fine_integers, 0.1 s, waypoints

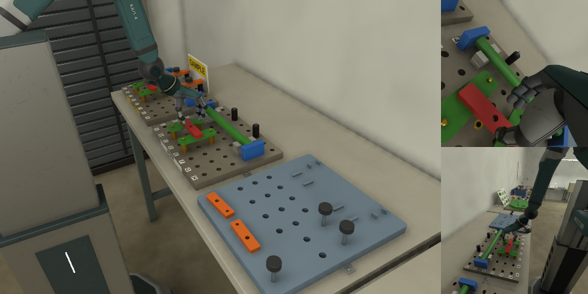R 94 -469 964, -7 0 -100, 14 -99 -1, 39, tips 15 20 124, 23 74 125, 7 74 126. Base. Camera -918 -143 1529, 77 -32 -54, -42 -91 -6
9396,-46903,96438,-31226,-2210,1085,3915,1509,1992,12416,2339,7385,12547,691,7429,12561,0,0,0

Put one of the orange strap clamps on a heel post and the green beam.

8062,-46764,96542,-31168,-5725,4072,3916,1493,2007,12416,2430,7449,12546,684,7463,12556,34,0,1
